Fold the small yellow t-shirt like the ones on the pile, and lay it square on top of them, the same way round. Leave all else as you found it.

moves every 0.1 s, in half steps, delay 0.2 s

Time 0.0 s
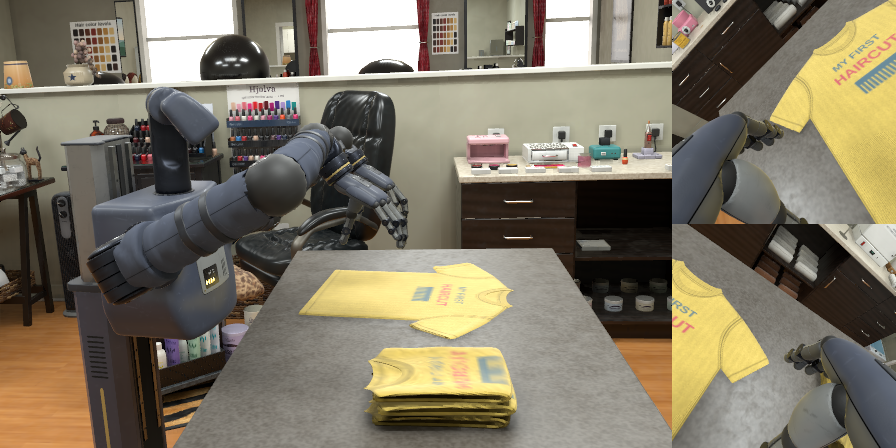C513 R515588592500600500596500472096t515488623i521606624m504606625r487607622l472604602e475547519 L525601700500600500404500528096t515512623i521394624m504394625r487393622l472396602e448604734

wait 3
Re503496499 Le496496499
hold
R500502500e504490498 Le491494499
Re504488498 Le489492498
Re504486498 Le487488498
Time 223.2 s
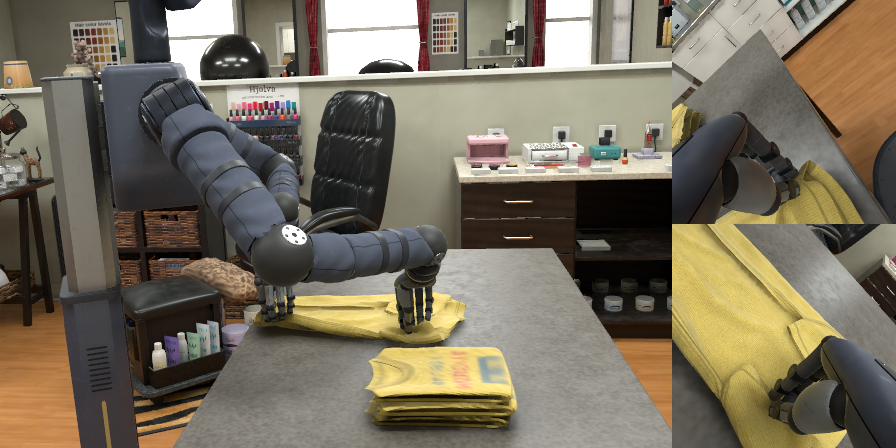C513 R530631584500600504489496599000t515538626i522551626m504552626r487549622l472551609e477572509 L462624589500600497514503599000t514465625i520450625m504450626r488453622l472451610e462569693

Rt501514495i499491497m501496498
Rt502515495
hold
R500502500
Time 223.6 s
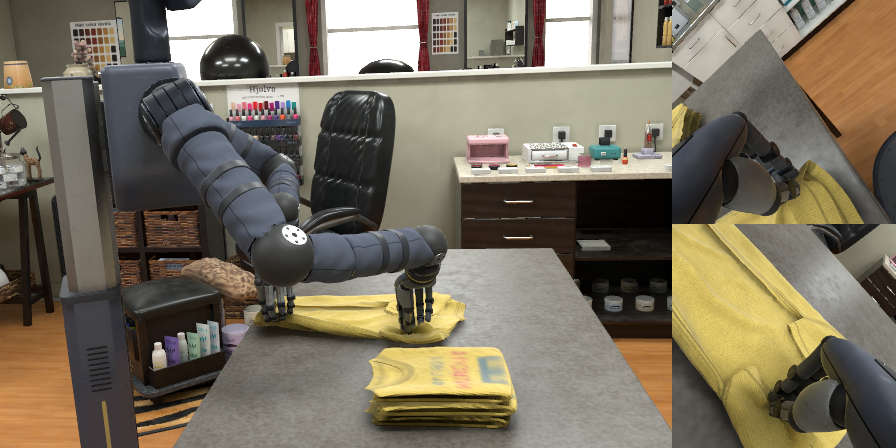C513 R530631584500600504489496599000t515540625i522549625m504550626r487547622l473549609e477572509 L462624589500600497514503599000t514465625i520450625m504450626r488453622l472451610e462569693

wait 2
Rt502516494i498493497m500495497
R499500502t502523490i498489495m501493496
R501494503497500501500t503525490i498489495
R501488506496500499500
R502480508493500500500
R501476510491502499500
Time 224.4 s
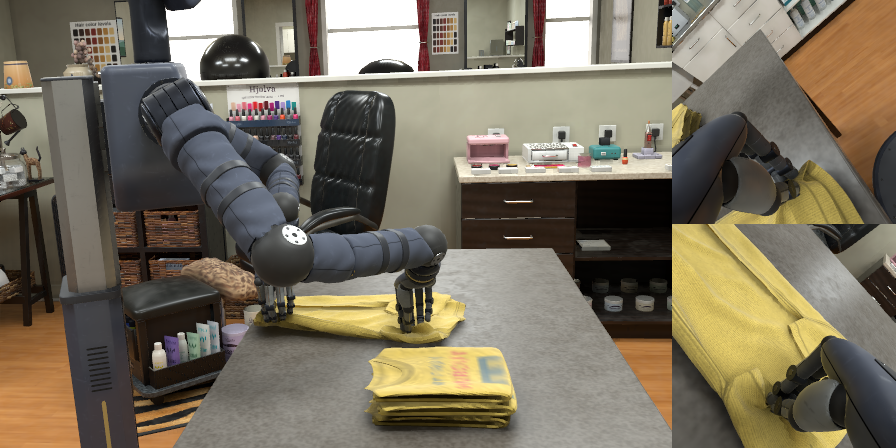C513 R530631584500600503489497599000t515543625i523546624m504551626r487547622l473549609e477572509 L462624589500600497514503599000t514465625i520450625m504450626r488453622l472451610e462569693

R501474510491502499500t503522490
R499476509493502500500
R502478508494500498500
R500484507494500498500
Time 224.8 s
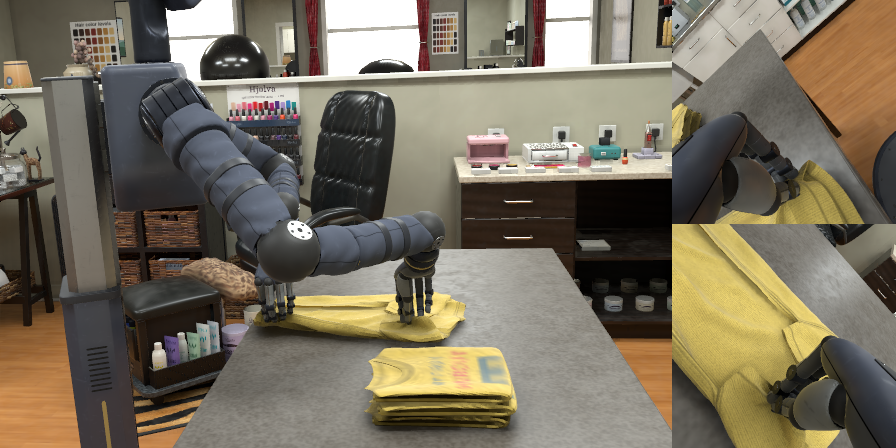C513 R530626586500600497490503599000t514544625i523547625m505551626r487547622l473549609e479570510 L462624589500600497514503599000t514465625i520450625m504450626r488453622l472451610e462569693

R499490504
hold
hold
R500500500
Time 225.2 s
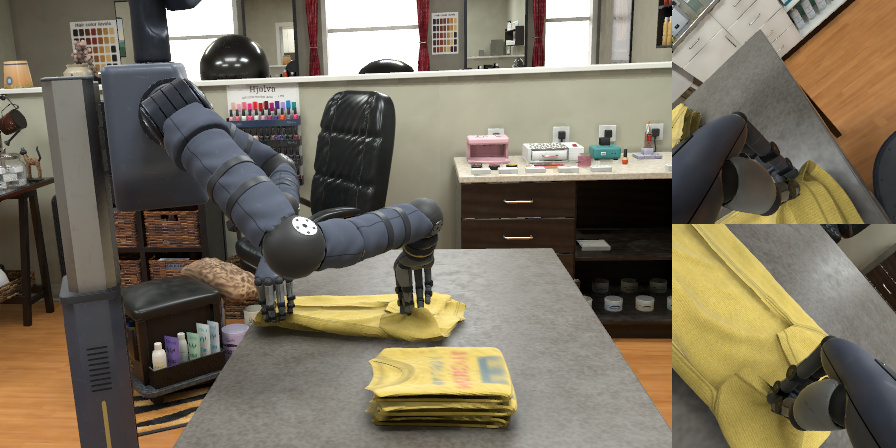C513 R530623587501600493490507599000t514544624i523547625m505551626r487547622l473549609e481569510 L462624589500600497514503599000t514465625i520450625m504450626r488453622l472451610e462569693

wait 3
R501492506497500501500 L499496504497500501500
R501486510 L500492507494500501500
R502482516496500499500 L502488511494498501500
R501480517494500498500 L502488511494498501500
R500480519494500498500 L502490511493500500500
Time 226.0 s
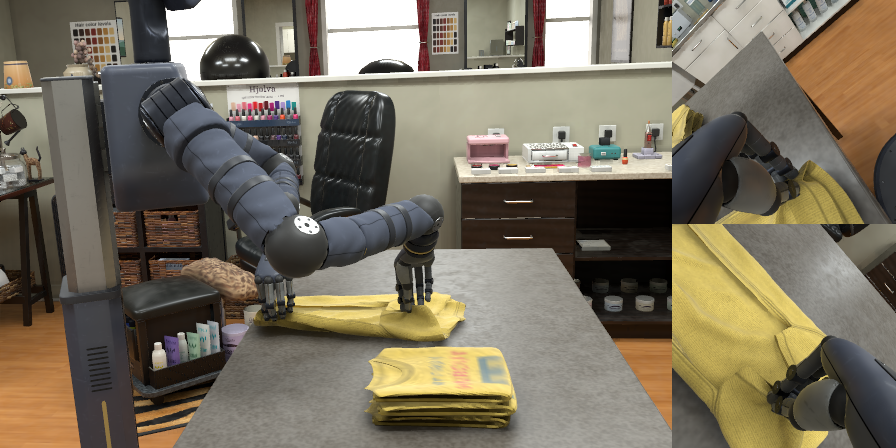C513 R531621588500600492490508599000t514544624i523547625m505551626r487547622l473549609e482569511 L462623590499600495514505599000t514465625i520450625m504450626r488453622l472451610e461569694

R500482519494500498500 L501490513492500502500
R503484521493500500500 L502490516492500502500
R504484524493500500500 L502492516492498502500
R502488525493500500500 L503494517492498502500
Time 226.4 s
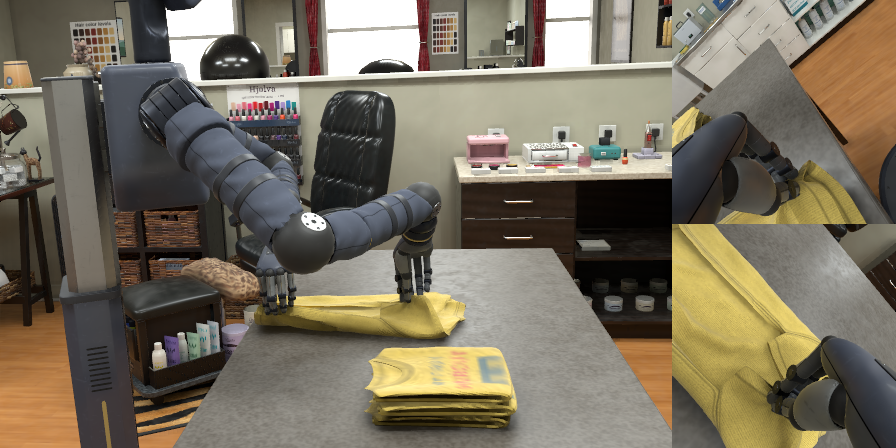C513 R531617592501599488490513599000t514544624i523547625m505552626r487547622l473549609e485568514 L462621592499599490514510599000t514465625i520450625m504450626r488453622l472451610e460568699

R500492526494500498500 L503494517490500501500
R501496527494500498500 L502496518490500501500
R504496527491500499500 L502500518490498501500
R506500528488500500500 L501504520489500502500
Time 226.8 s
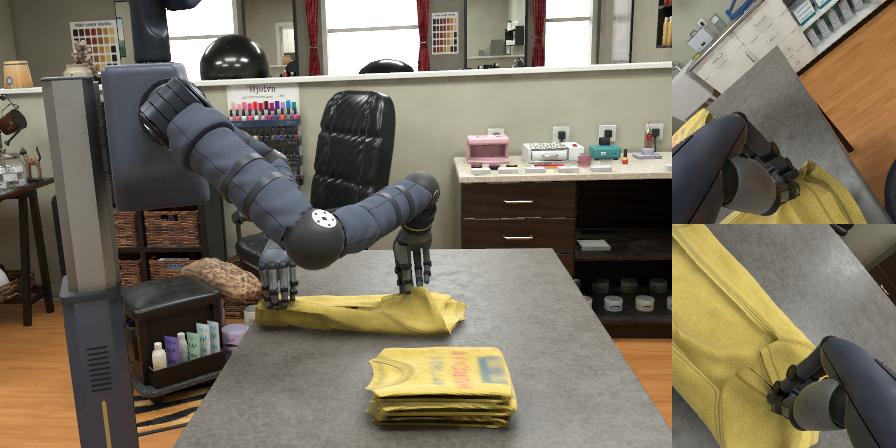C513 R531615597501598482490518598000t514544624i523547625m505552626r487547622l473549609e489569519 L463619595498599483513517598000t514465625i520450625m504450626r488453622l472451610e457567704

R504504531488500500500 L503504521489500502500
R504508531487500498500 L503506521489500502500
R505512529488500497500 L503508521487500501500
R503516528489500498500 L501512520487500501500
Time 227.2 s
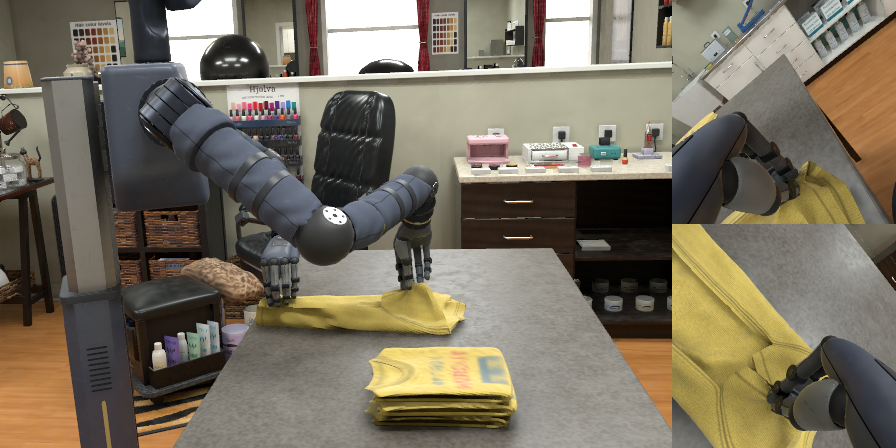C513 R532615602502597475490525596000t514544624i523547625m505552626r487547622l473549609e493569527 L464620599497597476512525596000t514465625i520450625m504450626r488453622l472451610e452567710

R502518530489500498500 L502512518487500501500
R501520527488500500500 L503514517489500502500
R501520524489500498500 L502514518489500502500
R499518523491500499500 L502512516490500501500
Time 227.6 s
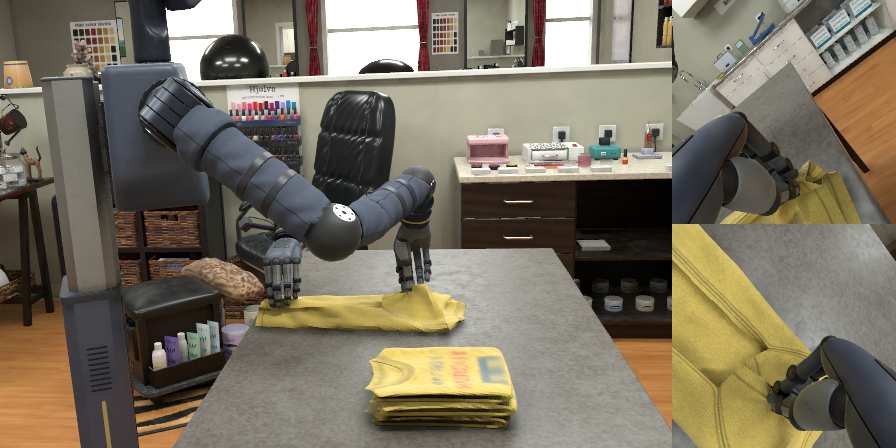C513 R533618608503594467491533594000t514544624i523547625m505552626r487547622l473549609e496570535 L464622603496594467512533593000t514465625i520450625m504450626r488453622l472451610e447569714

R498516521491500499500 L502510516493500500500
R500510512 L500506507
R501504503
L500500500
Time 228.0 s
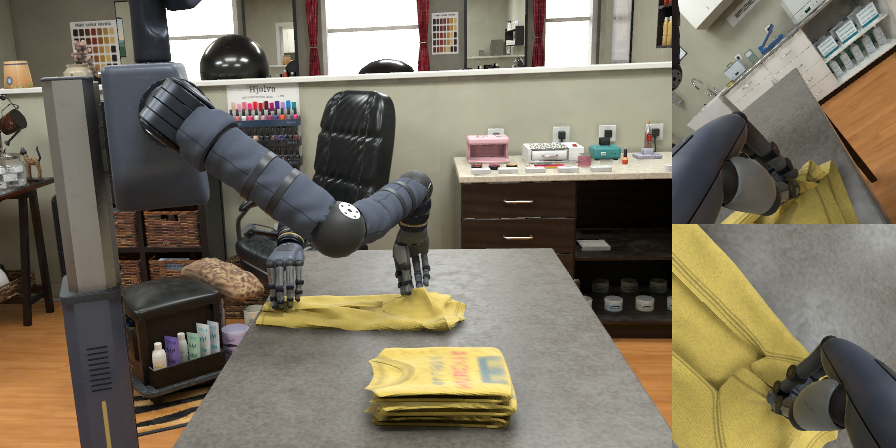C513 R533622613503592460491540591000t514544624i523547625m505552626r487547622l473549609e498571543 L465624606495592460512540591000t514465625i520450625m504450626r488453622l472451610e441572717

L500500500
hold
hold
hold
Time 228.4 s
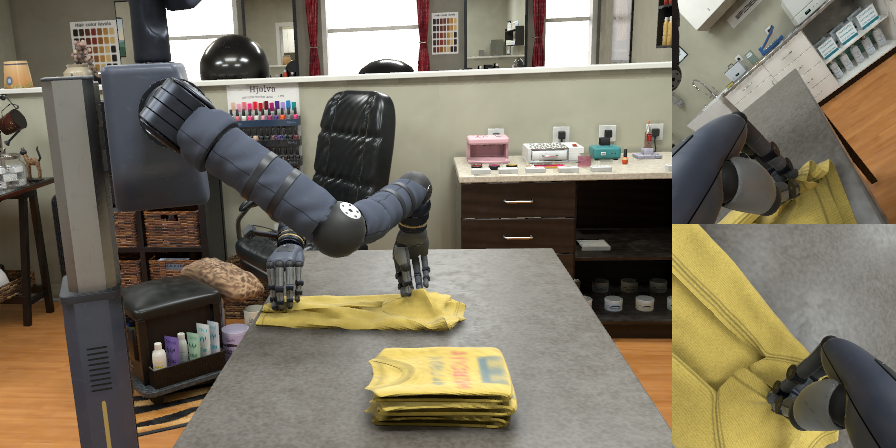C513 R533623613504591459491541591000t514544624i523547625m505552626r487547622l473549609e498571543 L465624606495592460512540591000t514465625i520450625m504450626r488453622l472451610e441572717

hold
hold
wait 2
R498500506500498500500 L499500504497500501500
R498500513498496499500 L502502508494500501500
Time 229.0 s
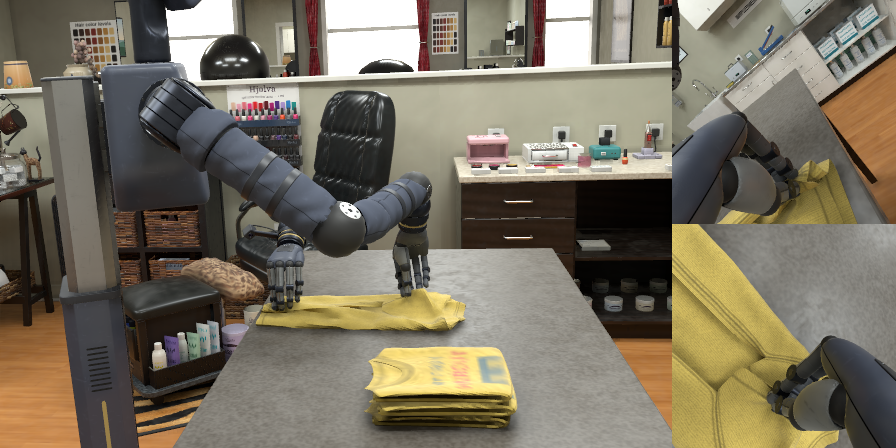C513 R533623613504591459491541591000t514544624i523547625m505552626r487547622l473549609e498571543 L465624606495592460512540591000t514465625i520450625m504450626r488453622l472451610e441572717

R498500518496496499500 L502502511494500501500
R497502519496496499500 L501502513494500501500
R495502518496494499500 L501502513494500501500
R495502518496494499500 L500504512493500500500
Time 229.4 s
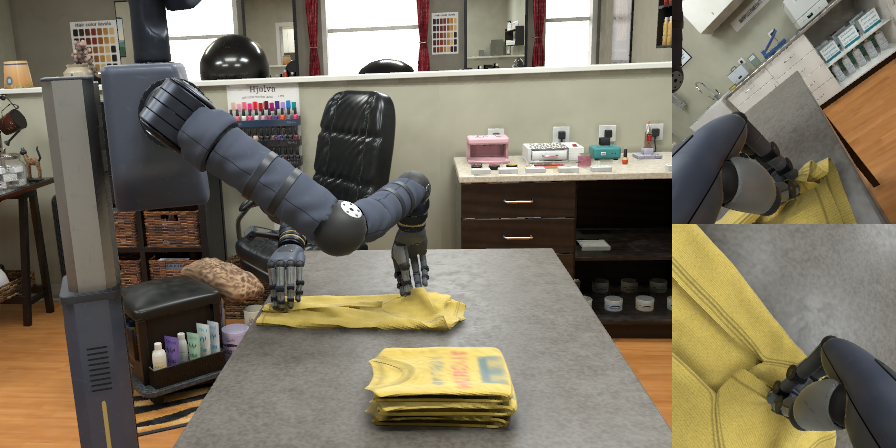C513 R533623616505591458489542590000t514544624i523547625m505552626r487547622l473549609e498571546 L465625608495590458511543590000t514465625i520450625m504450626r488453622l472451610e438573718

R495500518496494499500 L501504510493500500500
R495502518496494499500 L501506513492500502500
R495504518494494498500 L501506513492500502500e485506505
R495506518494496498500 L500506512492500502500
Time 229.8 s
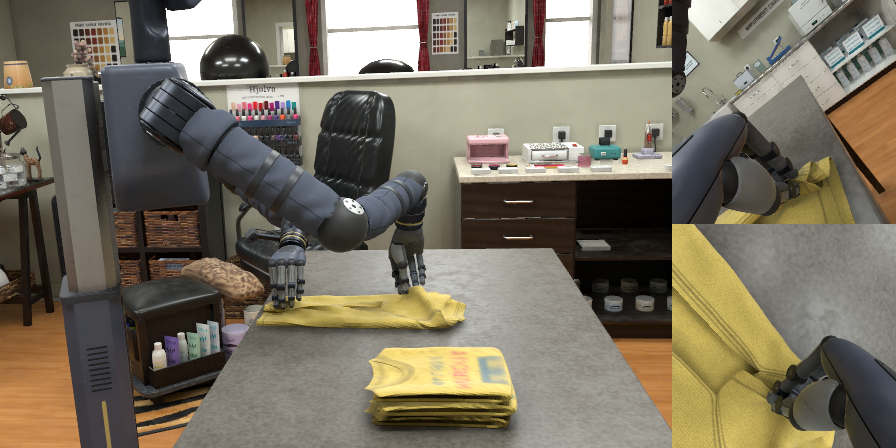C513 R532623620507589455486545588000t514544624i523547625m505552626r487547622l473549609e499570550 L465625610494588453511547587000t514465625i520450625m504450626r488453622l472451610e434575719

R495508516494496498500 L501508510493500500500
R497510512492496497500 L501510510493500500500
R496512509492496497500m500491496 L500510507494500501500
R496512509494496498500 L501508506494500501500
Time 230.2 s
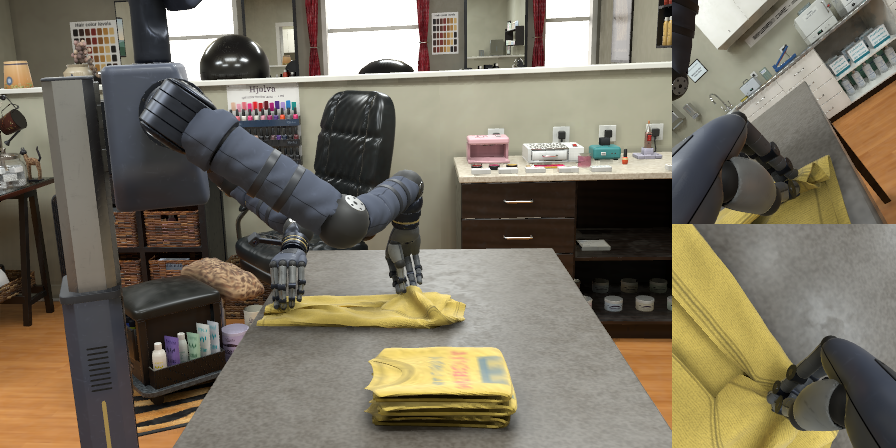C513 R531624623509587452483549585000t514544624i523547625m505552626r487547622l473549609e500570555 L465627612493585448511553584000t514465625i520450625m504450626r488453622l472451610e431577719

L501504503
hold
hold
hold
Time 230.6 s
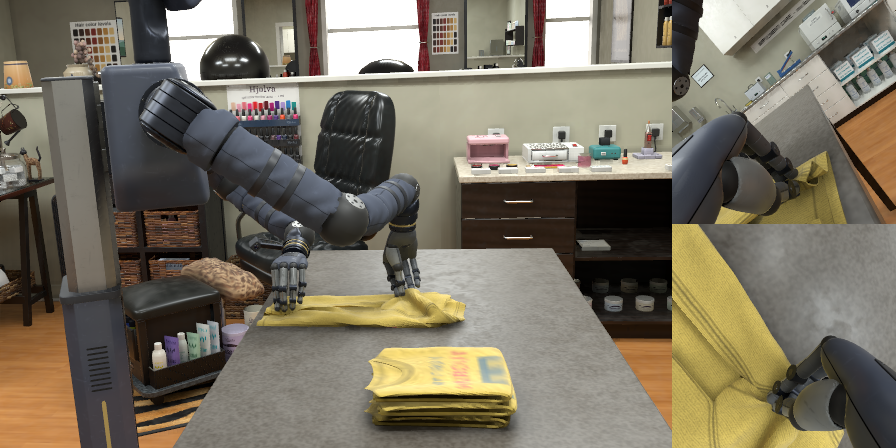C513 R531626625512585448481553583000t514544624i523547625m504552626r487547622l473549609e500570559 L465628614493583445511556582000t514465625i520450625m504450626r488453622l472451610e428579719

hold
R503502499500502500500
R507502500497504501500 L500500500497500501500
R509502501497506501500
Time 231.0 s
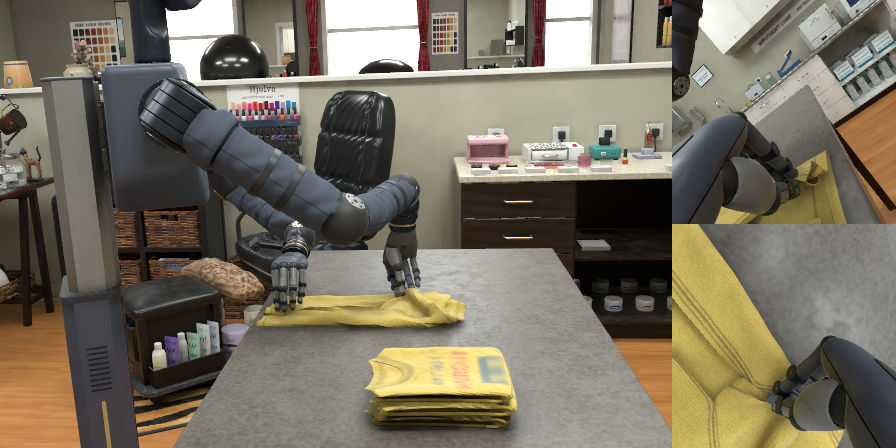C513 R531626625512585448482553583000t514544624i523547625m504552626r487547622l473549609e500570559 L465628614493583445511556582000t514465625i519450625m504450626r488453622l472451610e428579719

R511500502498506499500 L502500501497500501500
R512502500498508499500 L502500501497500501500
R513502499498508499500 L500500500497500501500
R510502499498506499500 L500500500497500501500
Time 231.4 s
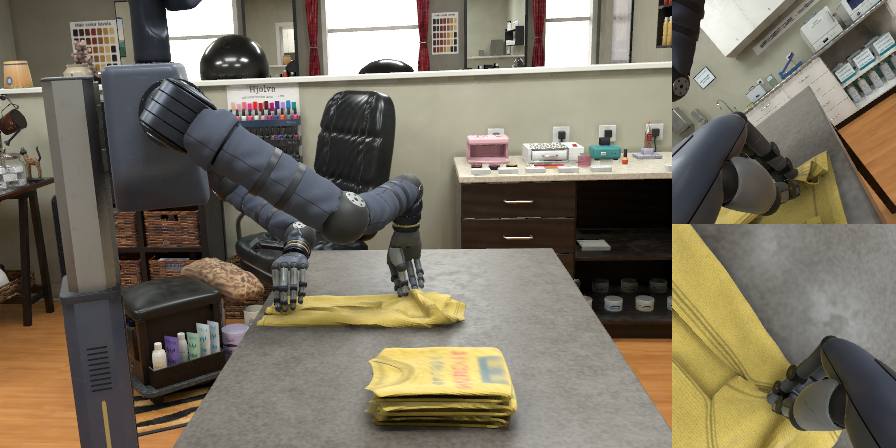C513 R532627625510584447485554583000t514544624i523547625m504552626r487547622l473549609e500570560 L466628614493582443510557581000t514465625i519450625m504450626r488453622l472451610e428579718

R507500500498504499500
R504500501
hold
hold
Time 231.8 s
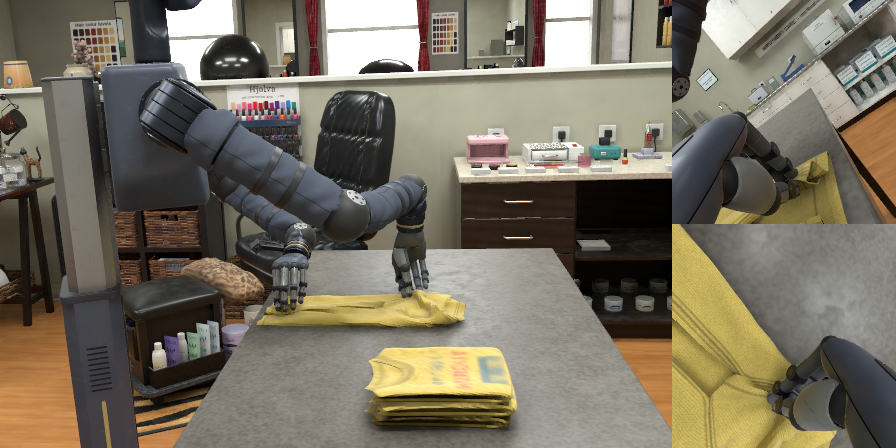C513 R535627625507583445489556582000t514544624i523547625m504552626r487547622l473549609e501569562 L466628614492581442510559580000t514465625i519450625m504450626r488453622l472451610e427580718

hold
R500498500t503518492i497492496m501494496r500502500l499502500 L500496500t503477491i500511495m500505497r500498500l500498500
R499496502t502503497i498502499m500503498r499510501l498509501 L501494503t502490496i502497501m500495499r499490501l499491501
R499494502t502486500i500517502m500510499r500515500l498517501 L499494504t501505499i502486501m500486500r500485500l499481500
R501494503t501480501i499518501m500515500r500516500l500517500 Lt501511500i501482500m500482501r500484500l500479500
R501494503t501481501i500515500m501514500r501509499 L499496502t500515501i500484499m500486500r501491499l501488499
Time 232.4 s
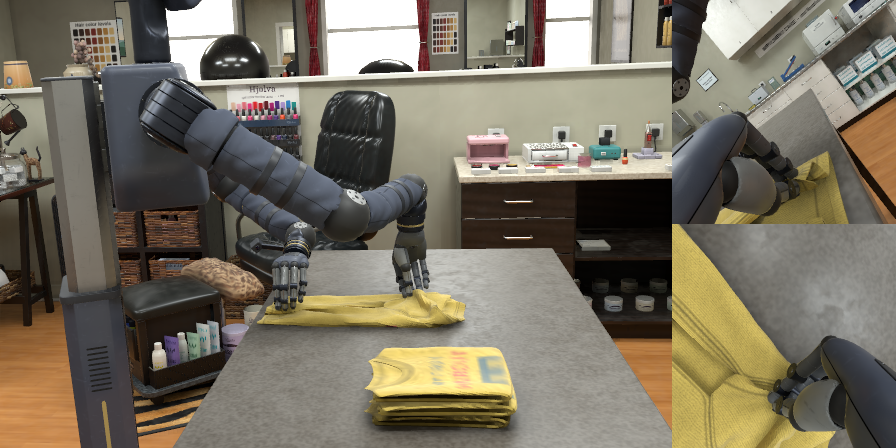C513 R535627625508583445489556582000t514544624i522549625m504553626r487551622l472552609e501569562 L466627614492581442510558580000t514464625i520449626m504449625r487449622l472448610e427579718

R499494504t500491500i499508499r500508499l501507499 L499494502t500508500i500492499r500492500l501495499
Rm500503500l501504500 Lm500498500r500495500
hold
hold
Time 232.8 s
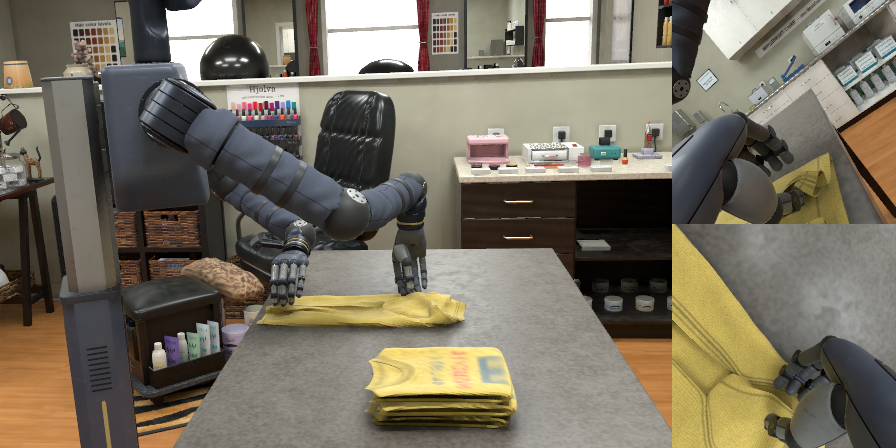C513 R535626625508583445489556582029t515525624i521568625m504569625r487566621l472569609e501569563 L466626615492581442510559580030t515476625i521431625m504431625r488433622l472429609e427579719

hold
R501498506502502501500 L501500498513500499500
R502496511506502502500 L501498498525500498500m500500499
R504496512509502501500 L502498501532500495500
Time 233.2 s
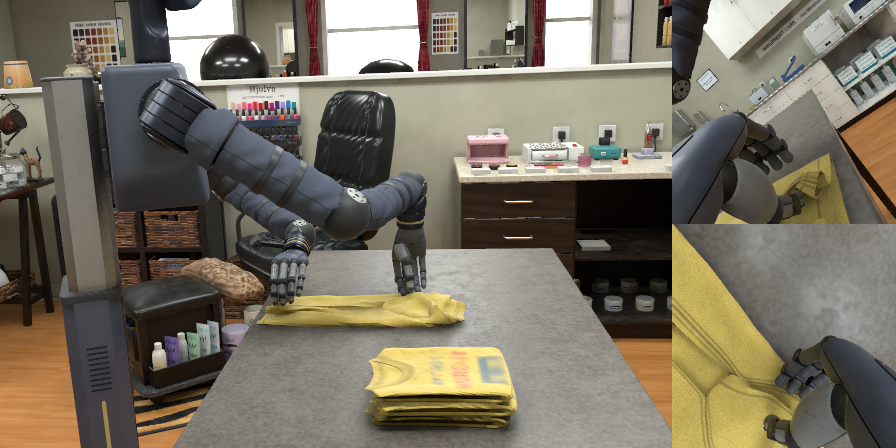C513 R535625626508583445489555582030t515524624i521569625m504570625r487570621l472572610e501569563 L466626615492582443510558581030t515476624i521431625m504430626r488430622l472428609e427579719

R502496511509502501500 L501500503532500495500
R502492511507500500500 L501498503531500496500e556450506
R501490510507500500500 L501498506531500496500
R502488508509502501500 L502500508528500497500
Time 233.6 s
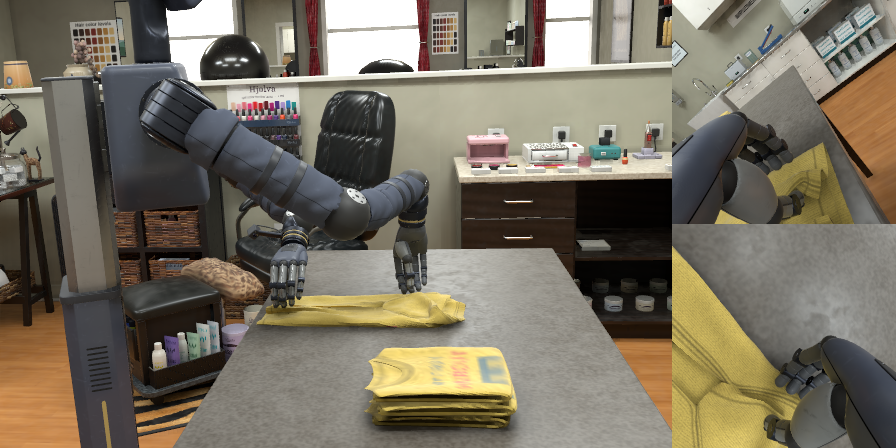C513 R535625628506586450490550586030t515524624i521569625m504570625r487570621l472572610e501569563 L466627616495593463512538592031t515476624i521431625m504430625r488430622l472428609e436571721

R501486506511504502500 L501502510524500496500
R501480506513506502500 L502504516518500498500
R502474504513508502500 L502504523514500497500
R502468501514508500500 L502504525513500499500
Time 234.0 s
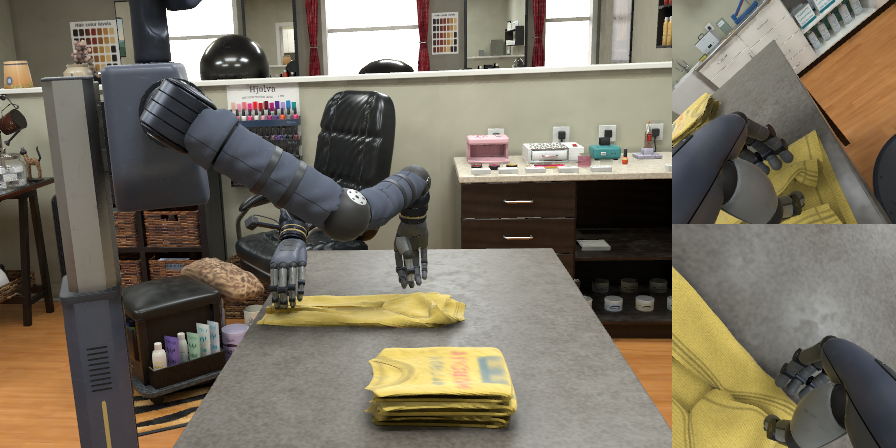C513 R536622630504590456491544589030t515524624i521569625m504570625r487570621l472572610e501569562 L466627618498598481513519597031t515476624i521431625m504430625r488430622l472428609e445563721

R499466502516508501500 L502504525513500499500
R497468501515508503500 L504502524510498499500
R499470497513510502500 L505498522510496499500
R498470496513512499500 L507490522508492498500
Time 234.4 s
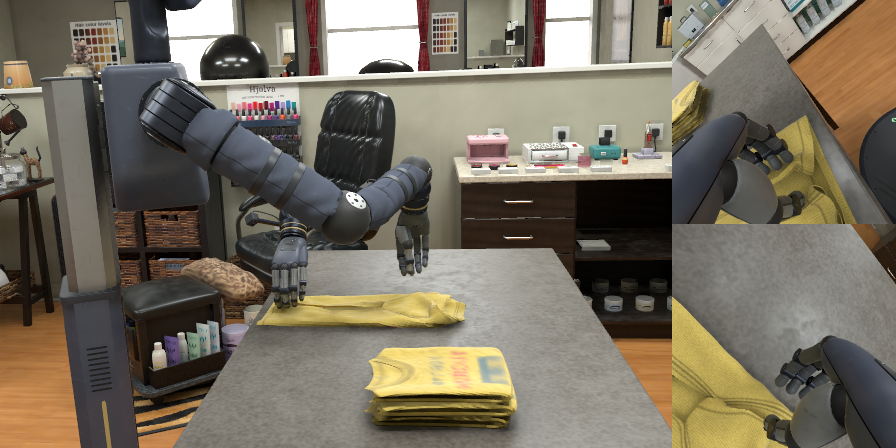C513 R535615631501594466496534594030t515524624i521569625m504570625r487570621l472572610e501569557 L467628624499600490512510599031t515476624i521431625m504430625r488430622l472428609e446560722

R497470493513516499500e499500466 L508480520507488500500
R497470491514518500500 L510470518504486501500
R497470486514518500500 L511464517504484501500
R495474485513516499500 L511460517506484499500e497472515
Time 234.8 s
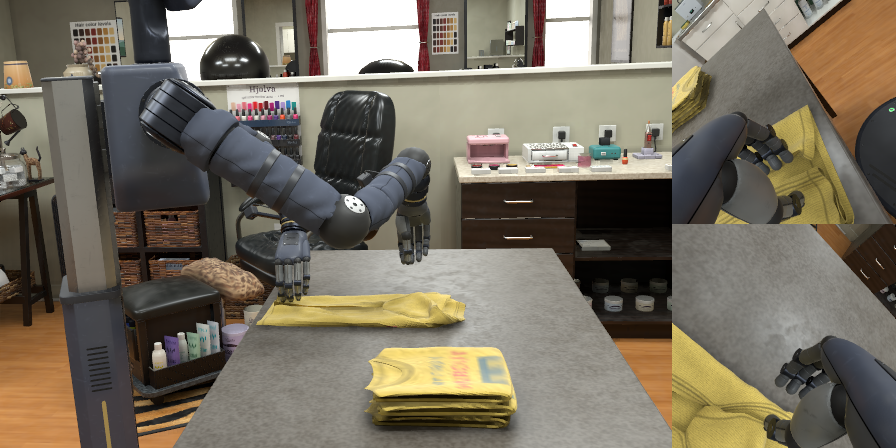C513 R535609631499597475506525597030t515524624i521569625m504570625r487570621l472572610e500570552 L469625629500600496506504600031t515476624i521431625m504430625r488430622l472428609e445557725

R495476485513516499500 L512460518506486499500
R496482488510518499500 L515466522504482501500
R498484489508520498500 L516470523502476501500
R495488489507520497500 L517472525500474500500
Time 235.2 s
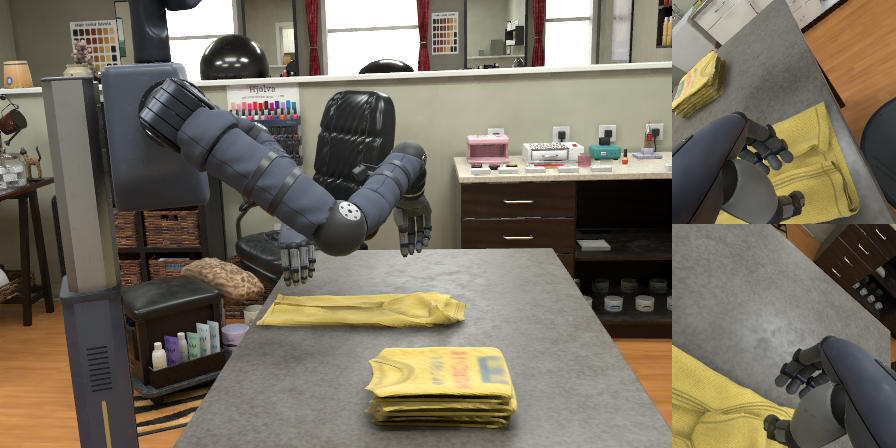C513 R534604628497599485518515597030t515524624i521569625m504570625r487570621l472572610e498571544 L471617633500600499494501600031t515476624i521431625m504430625r488430622l472428609e444552728

R495488489507520497500 L519474526500472500500
R494488491507520497500 L520476528500472500500
R493490493506520499500 L523476527500472500500
R494492491506520499500 L525476528500472500500
